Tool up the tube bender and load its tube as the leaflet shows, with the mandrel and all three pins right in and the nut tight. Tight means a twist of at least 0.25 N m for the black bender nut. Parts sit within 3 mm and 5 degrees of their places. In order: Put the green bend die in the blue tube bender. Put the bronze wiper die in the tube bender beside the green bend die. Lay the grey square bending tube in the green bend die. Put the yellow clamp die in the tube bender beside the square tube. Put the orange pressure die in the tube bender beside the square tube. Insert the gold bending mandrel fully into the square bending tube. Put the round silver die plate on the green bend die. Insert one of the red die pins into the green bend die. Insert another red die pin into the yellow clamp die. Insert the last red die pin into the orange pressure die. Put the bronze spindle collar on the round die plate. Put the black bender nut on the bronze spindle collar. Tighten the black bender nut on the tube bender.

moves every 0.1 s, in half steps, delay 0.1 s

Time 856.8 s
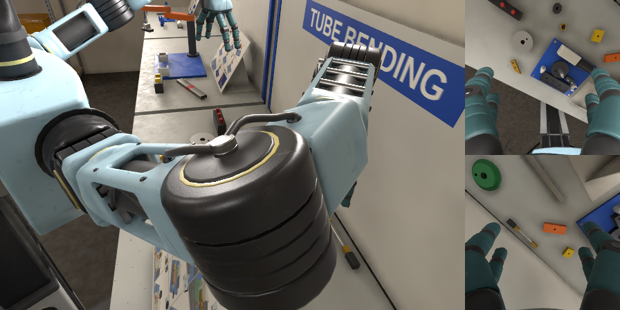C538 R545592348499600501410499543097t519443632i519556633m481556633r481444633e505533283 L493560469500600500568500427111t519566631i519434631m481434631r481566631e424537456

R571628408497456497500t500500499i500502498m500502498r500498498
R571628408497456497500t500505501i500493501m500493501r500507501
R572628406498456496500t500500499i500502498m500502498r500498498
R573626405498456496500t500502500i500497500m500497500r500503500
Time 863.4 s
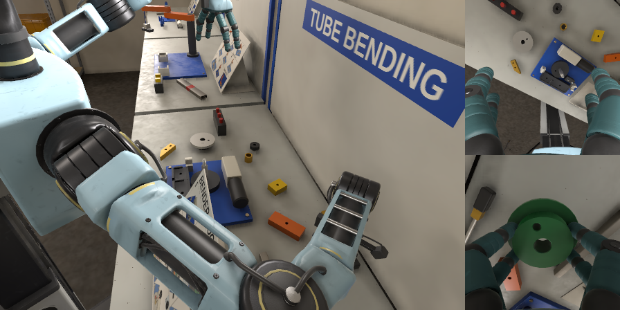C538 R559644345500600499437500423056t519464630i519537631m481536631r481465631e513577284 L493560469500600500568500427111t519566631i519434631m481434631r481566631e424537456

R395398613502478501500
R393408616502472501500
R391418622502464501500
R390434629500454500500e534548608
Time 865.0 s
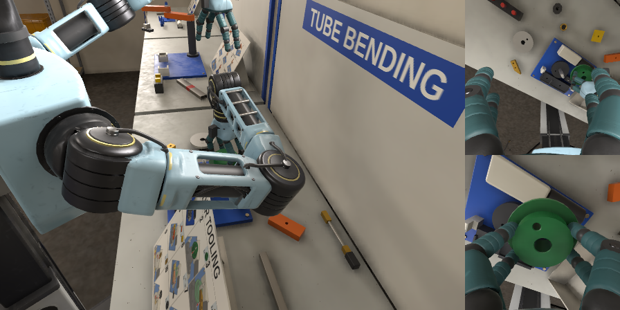C538 R499628417500600499572499430056t520465630i519537631m481536631r481465631e521586344 L493560469500600500568500427111t519566631i519434631m481434631r481566631e424537456

R449494532502388501500
R454492524502388501500
R458488519502388501500i501460487m501461487r501538487
R460490516502388501500i501460487m501461487r501538487
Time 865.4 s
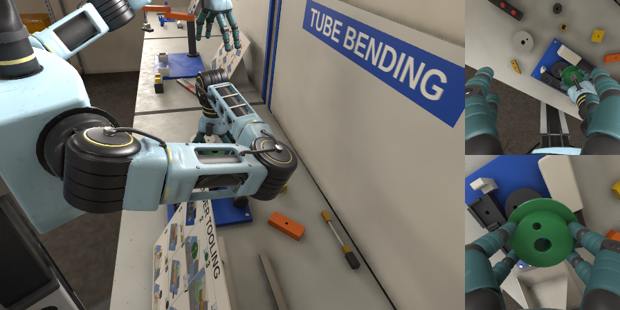C538 R491628423500600500599500484056t520465630i519537631m481536631r481465631e519584352 L493560469500600500568500427111t519566631i519434631m481434631r481566631e424537456

R461490514502390501500i501460487m501461487r501538487
R463496513500394500500i501460487m501461487r501538487
R464498511500402500500i501460487m501461487r501538487
R472504508500424500500i501460487m501461487r501538487
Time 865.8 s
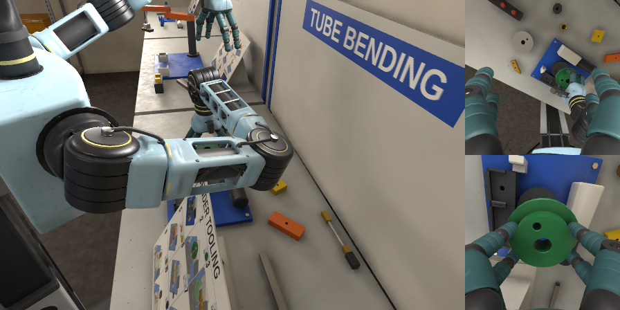C538 R485628425500600500591500541056t520465630i519537631m481536631r481465631e517581356 L493560469500600500568500427111t519566631i519434631m481434631r481566631e424537456

R480506504502448501500i502460487m502461487r502538487
R489504501500472500500i502460487m502461487r502538487
R494500500i502460487m502461487r502538487
Ri502460487m502461487r502538487
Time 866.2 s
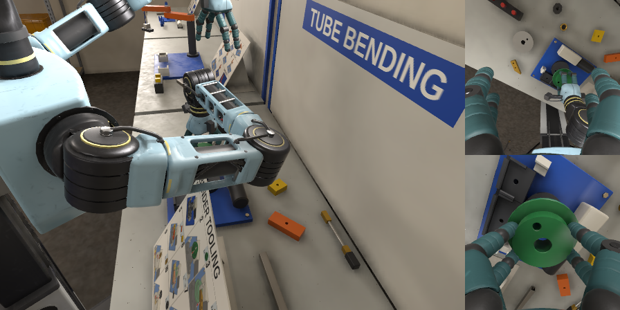C538 R482630426500600500575500566056t520465630i519537631m481536631r481465631e516581358 L493560469500600500568500427111t519566631i519434631m481434631r481566631e424537456

Ri502460487m502461487r502538487
Ri502460487m502461487r502538487
Ri502460487m502461487r502538487
R498492496i502460487m502461487r502538487
R498494496502498501500i502460487m502461487r502538487
R500500494i502460487m502461487r502538487
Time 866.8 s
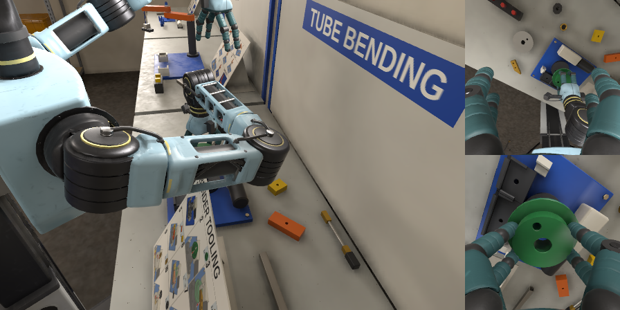C538 R482630427500600500575500566056t520465630i519537631m481536631r481465631e516581358 L493560469500600500568500427111t519566631i519434631m481434631r481566631e424537456

R501512496502496501500i502460487m502461487r502538487
R501524496503498500500i502460487m502461487r502538487
R500534497i502460487m502461487r502538487
R500540497i502460487m502461487r502538487
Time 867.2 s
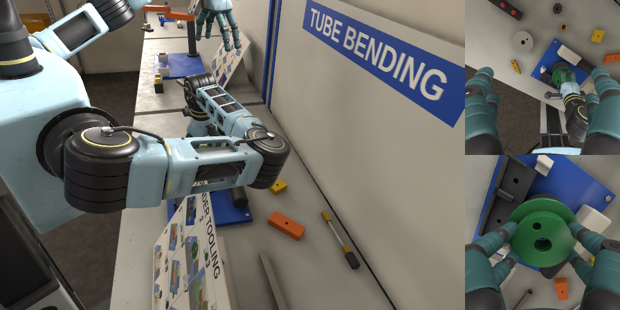C538 R483633426499600501574500567056t520465630i519537631m481536631r481465631e516582357 L493560469500600500568500427111t519566631i519434631m481434631r481566631e424537456

R498542499t498526494i502460487m502461487r502538487
R497544497500500500500i502460487m502461487r502538487
R497544497i502460487m502461487r502538487
R496546499i503460487m503461487r503538487
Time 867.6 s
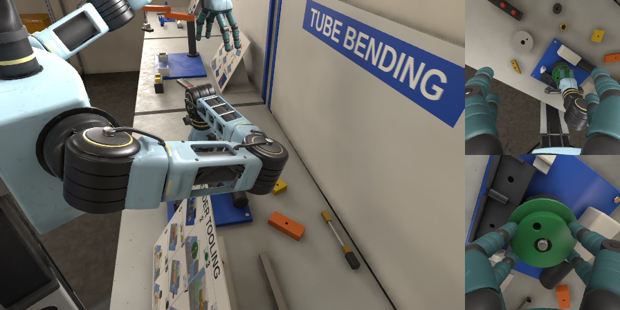C538 R483640426499600501574500567056t519465631i519537631m481536631r481465631e516585356 L493560469500600500568500427111t519566631i519434631m481434631r481566631e424537456

R496546499i503460487m503461487r503538487e490528497
R496544499i503460487m503461487r503538487e490528497
R496538499i503460487m503461487r503538487e490524497
R496530499i503460487m503461487r503538487e493516499
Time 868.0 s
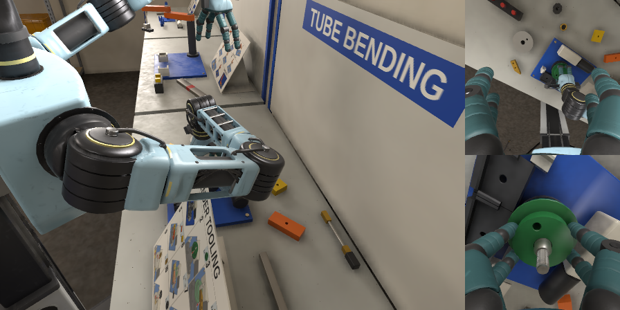C538 R483648426499600501574500567056t519465631i519537631m481536631r481465631e514589356 L493560469500600500568500427111t519566631i519434631m481434631r481566631e424537456

R496520499i503460487m503461487r503538487e494508500
R497510500i503460487m503461487r503538487
Ri503460487m503461487r503538487
R496496499i503460487m503461487r503538487
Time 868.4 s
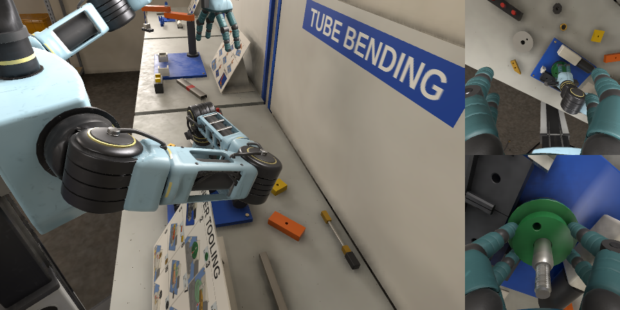C538 R483654426499600501574500567056t519465631i519537631m481536631r481465631e513591356 L493560469500600500568500427111t519566631i519434631m481434631r481566631e424537456

Ri503460487m503461487r503538487
Ri503460487m503461487r503538487
Ri503460487m503461487r503538487
Ri503460487m503461487r503538487
Ri503460487m503461487r503538487
Ri503460487m503461487r503538487e509474508
Ri503460487m503461487r503538487e517444517
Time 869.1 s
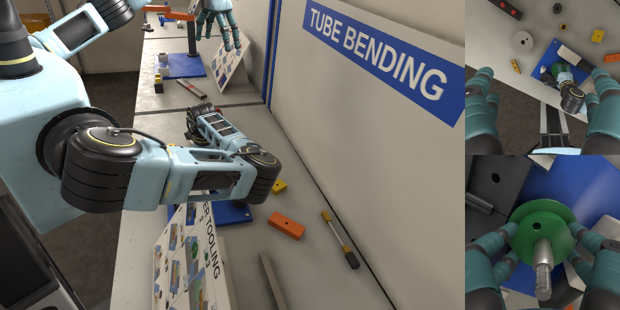C538 R483654426500600501574500567056t519465631i519537631m481536631r481465631e513591356 L493560469500600500568500427111t519566631i519434631m481434631r481566631e424537456

Ri503460487m503461487r503538487e520422523
Ri503460486m503461486r503538486e516412527
Ri503460487m503461487r503538487e509412529
R498494499i503460487m503461487r503538487e505432522
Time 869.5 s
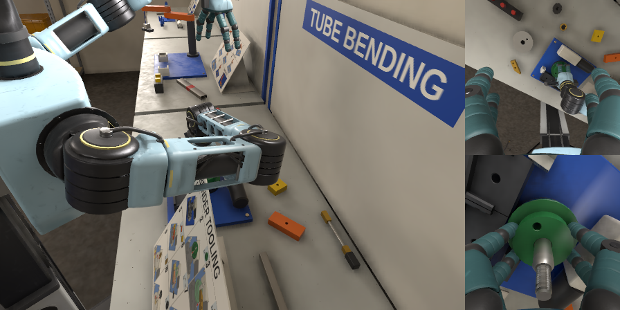C538 R483654426500600501574500568056t519465631i519537631m481536631r481465631e516582359 L493560469500600500568500427111t519566631i519434631m481434631r481566631e424537456

Ri503460487m503461487r503538487e501458514
Ri503460487m503461487r503538487
Ri503460487m503461487r503538487
Ri503460487m503461487r503538487
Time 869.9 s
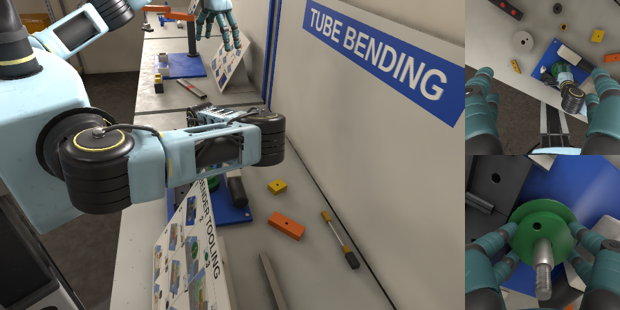C538 R483654426499600501574500568056t519465631i519537631m481536631r481465631e516573361 L493560469500600500568500427111t519566631i519434631m481434631r481566631e424537456

Ri503460487m503461487r503538487
Ri503460487m503461487r503538487
R498500499t499517497i502473494m502473494r502526494 L494502498
R498498499t500504499i501493499m501493499r501506499 L488514498500498500500
R498494499t500499500i500502500m500502500r500498500 L477532499500496500500t500497501i500503501m500503501r500497501e470512532
R498484499t500497500i500503500m500503500r500497500 L459564505500494500500t500491503i500514504m500514504r500486504e436514556
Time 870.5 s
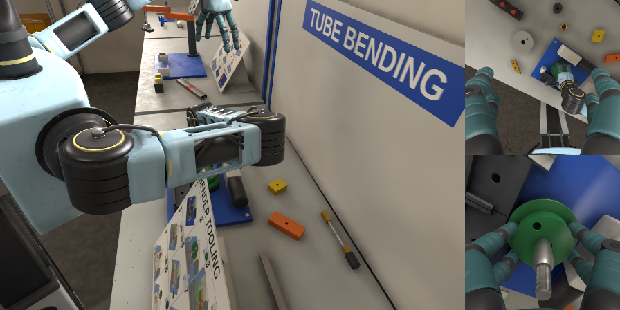C538 R483654426499600501574500568057t519464631i519537631m481537631r481464631e516573361 L492561469500600500568500427111t519566631i519434631m481434631r481566631e423538457

R498468499t500494500i500506500m500506500r500493500 L442594506500490500500t500495500i500505500m500505500r500495500e413518571
R500442494t499490500i500509500m500509500r500490500 L425622507500488500500r500498499e400534577
R506420484500504500500t499492500i500506500m500507500r500492500 L418638506497486500500t500494498i500505498m500505498r500495498e396550572
R522404461500508500500t499496500i500503500m500504500r500496500 L414646505497486500500t500496501i500507501m500507501r500493501
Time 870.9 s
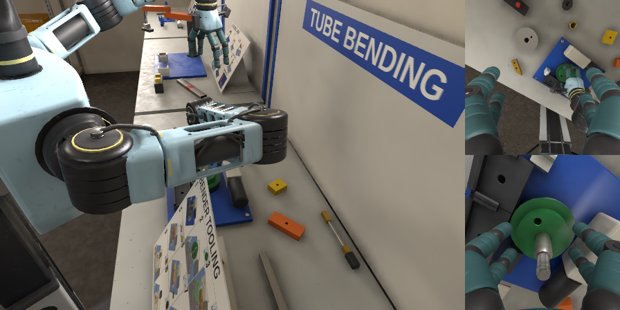C538 R483650426499600502574500568070t519457631i519543631m481543631r481457631e517571361 L486573470500600501572501430102t519560632i519441632m481441632r481559632e412540467

R542406433499514502500t500503500i500498500m500498500r500502500 L414648505497486500500t500500499i500499499m500499499r500501499
R562430400497520500500t500511501i500486500m500485500r500515500 L414648505497486500500t500497499i500503499m500503499r500498499
R575456375497526500500t500502501i500499500m500499500r500502500e546466369 L414648505499486502500t500490499i500508499m500508499r500492499
R584480361497528500500t500501500i500499500m500500499r500501500 L414648505499484502500t500489500i500510500m500510500r500490500
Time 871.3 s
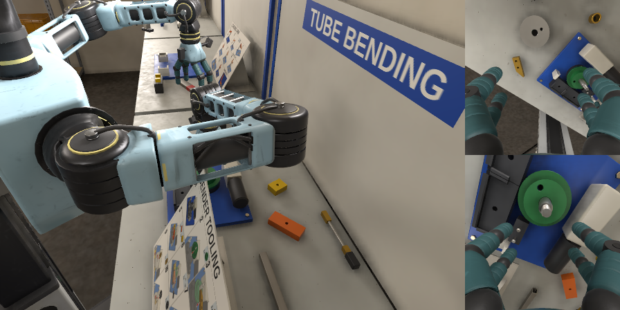C538 R488636418499600502577499563069t519457631i519543631m481542631r481457631e523564351 L473596472500600501577500436095t519556631i519444632m481444632r481556632e397550476

R588492354497530500500t500501500i500499500m500499500r500501500 L414648505499484502500t500495501i500507501m500507501r500493501
R589498352497530500500t500509499i500487499m500486499r500513499 L414646505500484500500t500499500i500501500m500501500r500500499
R589500350496532499500t500501500i500499500m500498500r500501500 L413646507500486500500t500490500i500510500m500510500r500490500
R588500351496532499500t500501500i500500499m500501500r500499500 L414646508500486500500i500510499m500510499r500490499
